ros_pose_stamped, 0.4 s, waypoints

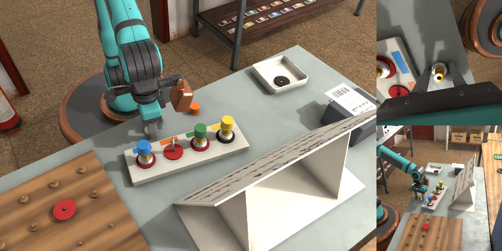R 474 -300 13, 0 0 -100, -81 59 0, 46. Camera 866 -693 664, -36 54 -76, 83 55 -1
pose: {position: {x: 0.4740, y: -0.2997, z: 0.0133}, orientation: {x: 0.451, y: -0.892, z: 0.001, w: 0.001}}
gripper: {position: 0.0463}

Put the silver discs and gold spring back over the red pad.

pose: {position: {x: 0.4738, y: -0.2997, z: 0.0124}, orientation: {x: 0.451, y: -0.892, z: 0.001, w: 0.001}}
gripper: {position: 0.0063}
